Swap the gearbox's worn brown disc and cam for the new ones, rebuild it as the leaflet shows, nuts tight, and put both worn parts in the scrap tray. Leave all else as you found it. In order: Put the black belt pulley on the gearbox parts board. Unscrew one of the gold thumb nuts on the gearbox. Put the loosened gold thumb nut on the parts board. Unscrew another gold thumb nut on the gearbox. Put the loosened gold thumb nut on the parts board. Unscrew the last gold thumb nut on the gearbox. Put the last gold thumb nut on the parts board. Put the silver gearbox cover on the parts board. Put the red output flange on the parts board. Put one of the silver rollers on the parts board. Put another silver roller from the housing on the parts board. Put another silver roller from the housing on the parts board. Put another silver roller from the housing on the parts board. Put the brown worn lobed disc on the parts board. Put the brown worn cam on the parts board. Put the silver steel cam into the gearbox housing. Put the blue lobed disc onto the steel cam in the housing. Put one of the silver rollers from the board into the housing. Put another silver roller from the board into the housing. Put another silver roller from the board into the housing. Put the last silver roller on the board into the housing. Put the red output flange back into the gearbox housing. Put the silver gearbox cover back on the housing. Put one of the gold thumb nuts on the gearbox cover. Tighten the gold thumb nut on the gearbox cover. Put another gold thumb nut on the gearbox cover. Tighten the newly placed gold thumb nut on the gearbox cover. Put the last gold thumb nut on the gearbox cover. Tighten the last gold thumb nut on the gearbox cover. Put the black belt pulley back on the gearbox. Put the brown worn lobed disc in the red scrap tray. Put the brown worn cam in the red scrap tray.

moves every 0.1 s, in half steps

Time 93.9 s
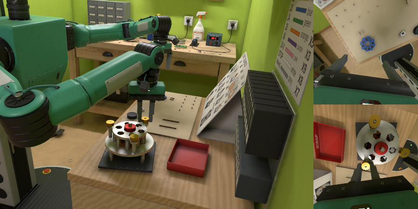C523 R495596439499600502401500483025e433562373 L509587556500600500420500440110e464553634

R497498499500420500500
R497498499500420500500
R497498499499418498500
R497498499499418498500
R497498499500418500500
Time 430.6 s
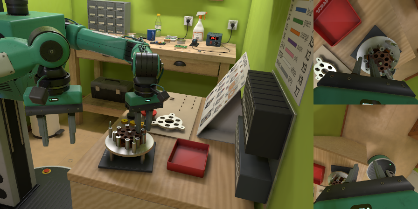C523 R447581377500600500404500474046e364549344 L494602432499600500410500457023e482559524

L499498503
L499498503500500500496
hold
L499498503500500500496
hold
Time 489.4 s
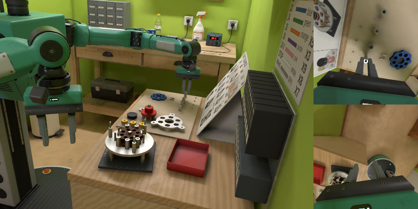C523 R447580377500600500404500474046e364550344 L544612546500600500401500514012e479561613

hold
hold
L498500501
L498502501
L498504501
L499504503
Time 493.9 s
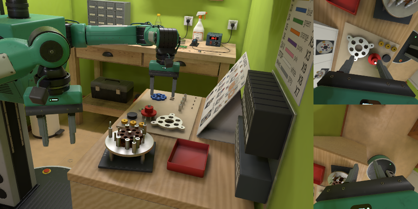C523 R447581377500600500404500474046e364551344 L510590480500600500400500510070e491547572

L459482429499500498505
L461484429499498498500
L461484427500498500505
L458486425
L458488425e490488427
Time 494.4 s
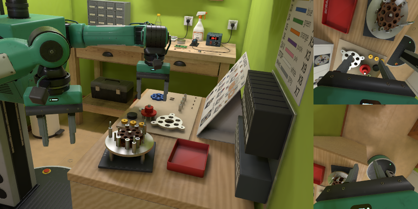C523 R447581377500600500404500474046e364551344 L499586460500600501400500509080e491545553

Re504500501 L459492427
L461494427497498499504
L460498425
L460496425e478490423
Re502500499 L459500427
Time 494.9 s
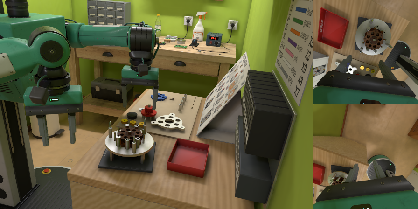C523 R447580377500600500404500474046e364550344 L489585440500600500400500508084e486544534

L460502431
L470518447
L483530468500500500506
L492536488e495514485
Re502500499 L496526499
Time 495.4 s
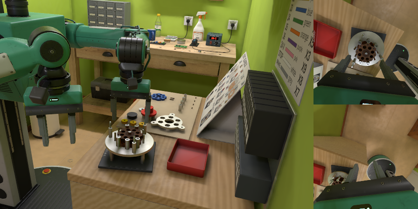C523 R447580377500600500404500474046e364550344 L484592429500600501400500508090e482546522

L497512503497500499497
hold
hold
hold
hold
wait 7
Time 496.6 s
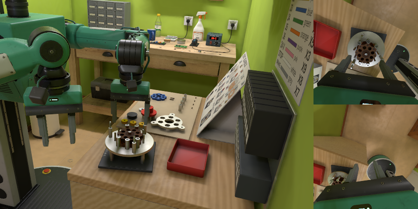C523 R447581377500600500404500474046e364551344 L484593429501600500400501508087e482547522

L499506503
L499514503501502502500
L499518503
L499516503e499504496
L499516503
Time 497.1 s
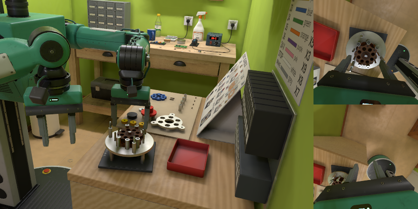C523 R447580377500600500404500474046e364551344 L484597429500600500400500509087e482549522

L499514503
L499510503
L499502503
hold
hold
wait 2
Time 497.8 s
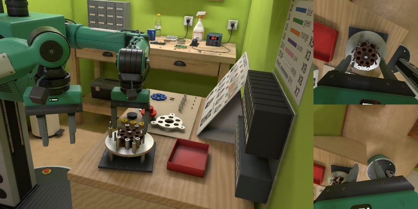C523 R447581377500600500404500474046e364550344 L484599429500600500400500509087e482550522

L499502503
L499506503
L499508503
L499508503
L499510503
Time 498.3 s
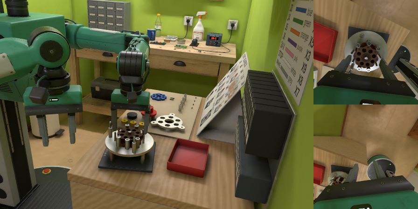C523 R447581377500600500404500474046e364550344 L484601429500600500400500509087e482551523

L499510503
L499508503
L499506503
L499508503
L499508503
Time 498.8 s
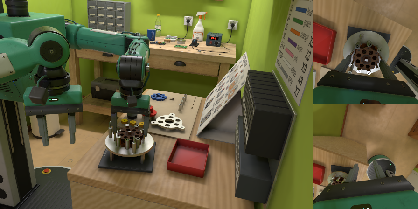C523 R447581377500600500404500474046e364550344 L484604429500600500400500509087e482553523

hold
hold
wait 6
L496498501500500500496
hold
L497498503500500500496
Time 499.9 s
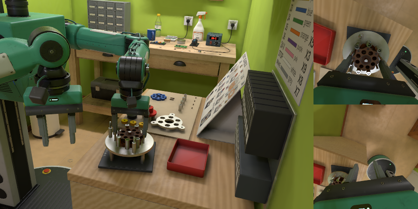C523 R447581377500600500404500474046e364550344 L484605429500600500400500509083e482553522

hold
L499498503500500500496
hold
L499498503500500500496
hold
L499498503500500500505
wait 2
L499496503
L499494503
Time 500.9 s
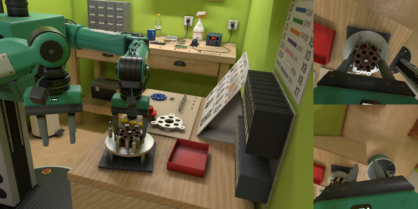C523 R447581377500600500404500474046e364550344 L484605429499600501400499509080e482553522

L499490503
L499488503
L499488503
L499490503
L499490503
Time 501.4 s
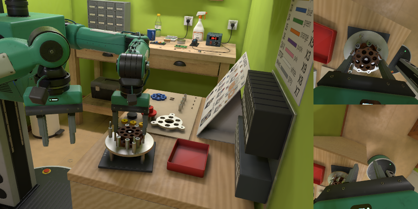C523 R447581377500600500404500474046e364550344 L484602429499600501400499509080e482552522

L499488503
L499488503
L499488503
L498490501
L498490501
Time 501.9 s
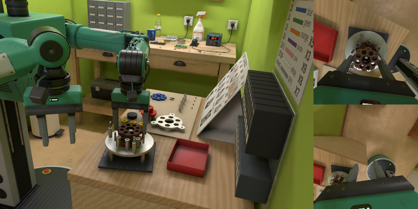C523 R447581377500600500404500474046e364550344 L484600429499600500400499509080e482551522

L497490503
L497490505
L499490503
L499494503
hold
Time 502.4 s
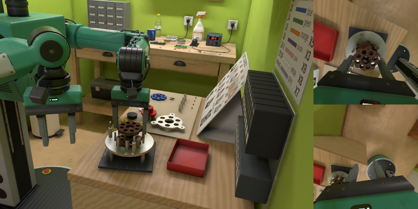C523 R447581377500600500404500474046e364550344 L484598429499600500400499509080e482550522

hold
hold
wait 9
L499478504
L500458506499500498500
L503440514e503464508
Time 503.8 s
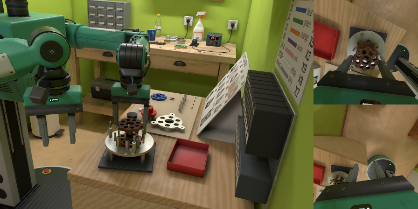C523 R447581377500600500404500474046e364550344 L484595430500600500400500509080e482548523

Re504506501 L505436528
L513456552e517478545
Re506514500 L523488575
L529496585
L525504589e523508581
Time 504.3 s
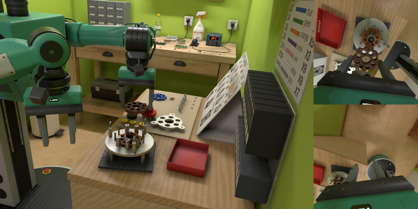C523 R447581377500600500404500474046e364551344 L488587444501600500400501509080e487545536

L525498587500498500500
L524502585
L526504584
L529504585
L527502586e505504578
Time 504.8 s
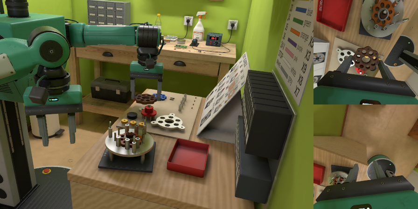C523 R447580377500600500404500474046e364552344 L496587466501600500400501508080e491546558

L527502586
L527502586
L525502589
L525502589
L527504586e489504575
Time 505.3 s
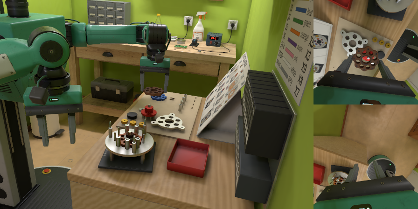C523 R447581377500600500404500474046e364552344 L503588489501600500400501508080e491548580

Re503496501 L527506586
L524508585e482506571
Re506510500 L522524579
L522532573
L519546570
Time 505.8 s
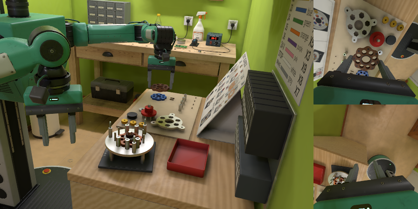C523 R447580377500600500404500474046e364551344 L510593509501600500400501508080e486549599

L518558566
L515564552
L510570535
L504570518
L502562506
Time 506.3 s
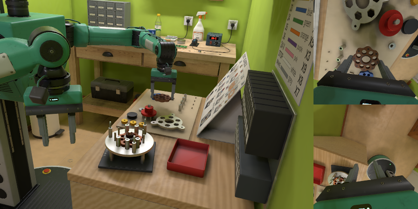C523 R447580377500600500404500474046e364551344 L514611521500600500400500508080e482558608

L498546501
L498530501
L498514501
hold
hold
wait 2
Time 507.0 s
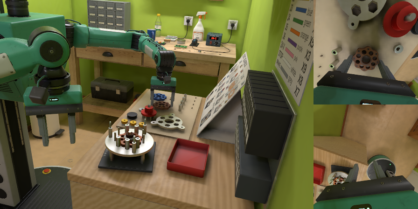C523 R447580377500600500404500474046e364551344 L514618521500600500400500508080e481562608

L499500503
L499502503
L499504503
L499506503
L499506503
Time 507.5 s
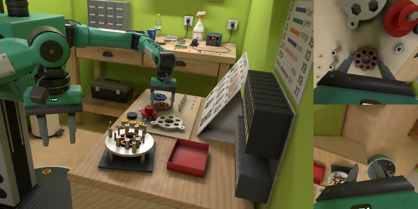C523 R447580377500600500404500474046e364551344 L514619521500600500400500508080e481563608

L499506503
L498506501
L498506501
L499498503
L499498503
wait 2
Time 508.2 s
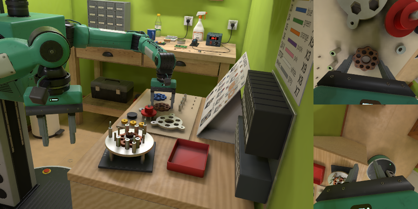C523 R447581377500600500404500474046e364551344 L514621521500600500400500508080e481563608

hold
hold
L498498501500500500514
L498498501500500500510
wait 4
L499482503
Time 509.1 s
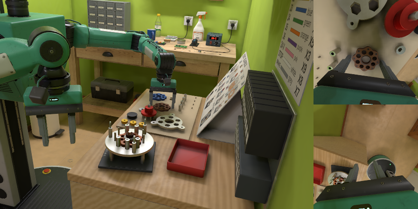C523 R447580377500600500404500474046e364551344 L514621521500600500400500508090e481563608

L498460501
L498436501
L497422497500502500496
L490428476
L482442453500500500496
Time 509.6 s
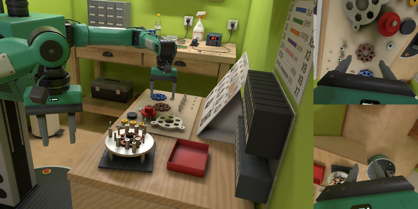C523 R447580377500600500404500474046e364551344 L513605519500600500400500509086e483557606

L477460436500500500495
L473472427
L472478423500500500496
L471478421
L473478420498500501496
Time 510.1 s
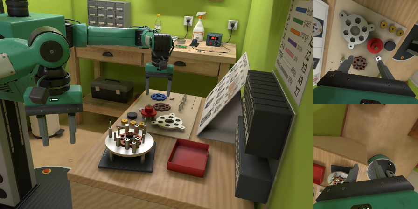C523 R447581377500600500404500474046e364551344 L507598499500600500400500508077e489554590

L474478422
L473476425500500500496
L473476425
L474478422500500500496
L474478422
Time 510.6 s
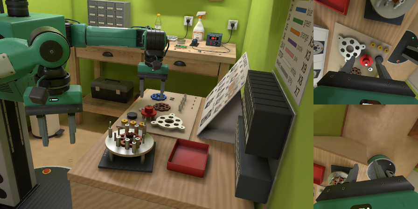C523 R447581377500600500404500474046e364551344 L500592478500600501400500508065e492552569

L472476423497500499496
L472478423
L472482423500500500496
L472486423500500500500
L471490421498500501496
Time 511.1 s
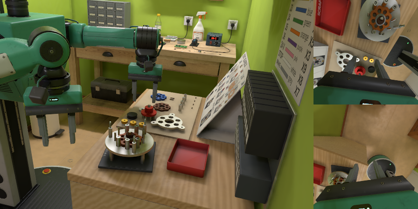C523 R447581377500600500404500474046e364551344 L493587457500600501400500508057e490549548

L473494420
L473498418499500498496
L471498419e473468418
L471502421499500498496
L474508429
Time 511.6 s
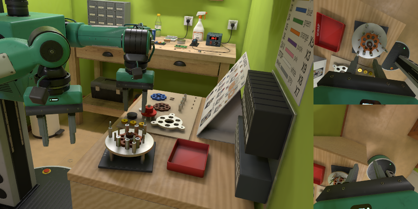C523 R447580377500600500404500474046e364551344 L486587435500600501400500508045e484544527

L482530451498500501496
L490544478
L497542497498500501496
L497530503
L499512503
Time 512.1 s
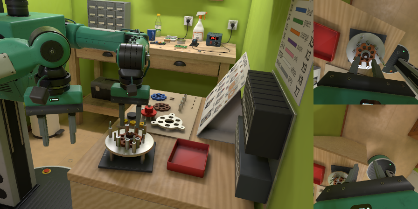C523 R447581377500600500404500474046e364551344 L483596428499600500400499508037e481550521

hold
L499498503
hold
L499498503499500498503
hold
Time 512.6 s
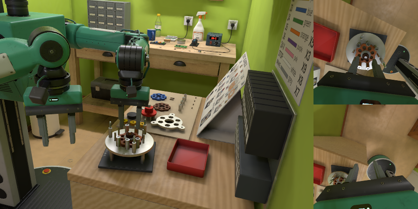C523 R447581377500600500404500474046e364551344 L484597428500600500400500508040e481550521

L497498503500500500496
hold
L499498503
hold
L499502503
L499506503
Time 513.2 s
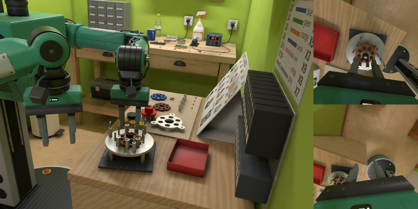C523 R447581377500600500404500474046e364551344 L483597428500600500400500508036e481550521

L499508503500500500503
L499508504
L499510504500500500495
L499510503
L499508503
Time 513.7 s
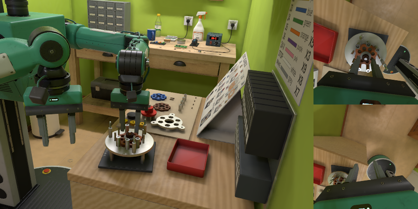C523 R447581377500600500404500474046e364551344 L483600428500600500400500508033e481552521

L499508503
L499508503
L499508503
L499506503
L499508503
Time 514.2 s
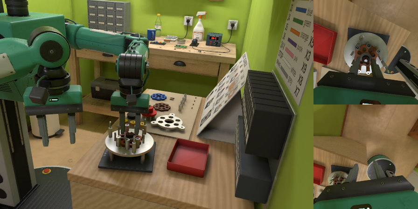C523 R447581377500600500404500474046e364551344 L484603428500600500400500508033e481553521

L499508503
L499508503
L499504503
hold
hold
L499498503500500500496
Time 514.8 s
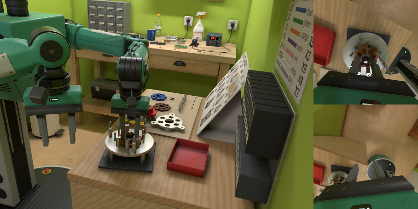C523 R447581377500600500404500474046e364551344 L484605428500600500400500508033e481555521

hold
L499498503500500500496
hold
L497496503500500500496
hold
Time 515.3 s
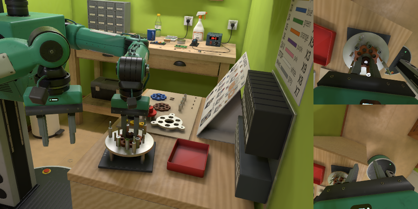C523 R447581377500600500404500474046e364551344 L484605428500600500400500508024e481555521

L499498503500500500496
L499498503
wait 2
L499496503
L499492503
L499490503
L499490503
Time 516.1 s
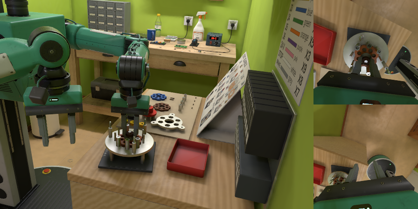C523 R447581377500600500404500474046e364551344 L484604428500600501400499508024e481554521

L499490503
L499490503
L497490503
L497490503
L499488503
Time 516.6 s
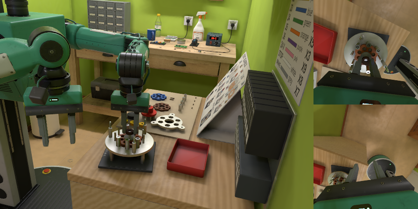C523 R447581377500600500404500474046e364551344 L484602428500600500400500508024e481553521

L499488503
L499490503
L499490503
L499490503
L499490503
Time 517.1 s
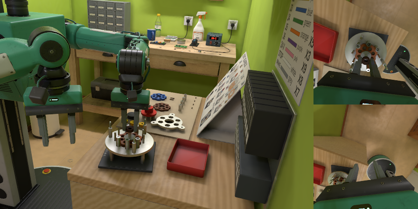C523 R447581377500600500404500474046e364551344 L484599428499600501400499508024e481552521

L499492503
hold
hold
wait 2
L497496503
hold
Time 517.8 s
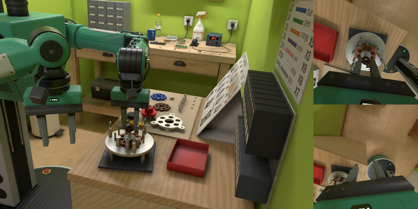C523 R447581377500600500404500474046e364551344 L484598428500600501400499508024e481552521

hold
hold
L499480503
L499460503
L499440509497498499500e501458504
L499436523499494498500
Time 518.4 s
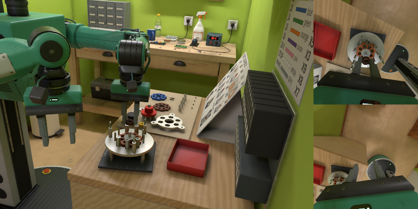C523 R447581377500600500404500474046e364550344 L484592429500600500400500508024e482547522

L505454551499484498500
L506484574500478500500
L508498588501474502500
L507502590501472502500e525506580
L506502589501472502500
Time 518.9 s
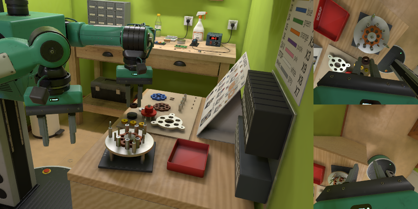C523 R447581377500600500404500474046e364551344 L486586447501600500401500488024e488545539

L506502589500474500500
L509502590500474500500
L510504592501472502500
L507502590501472502500e506504582
L506502587500474500500
